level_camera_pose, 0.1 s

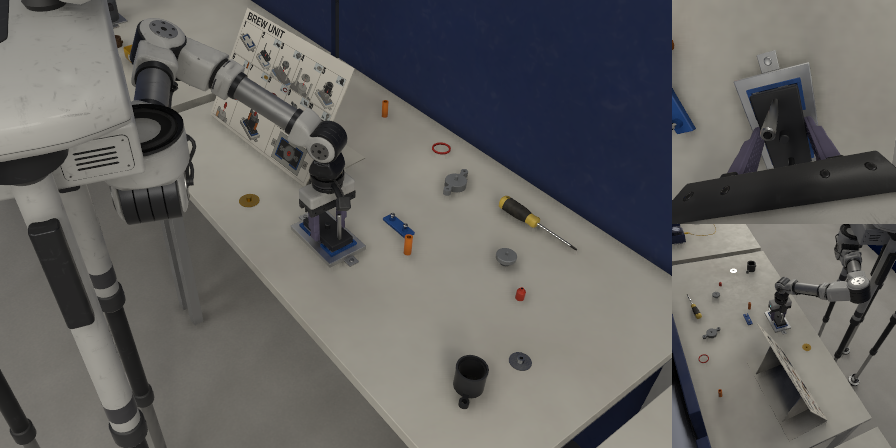R -17 955 1068, 0 100 0, -81 0 -58, 55. Base. Camera 988, 0 66 75, 100 0 0
R496739517500600500419500442055 B500500500

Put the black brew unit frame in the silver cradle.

R496740517500600500419500442045
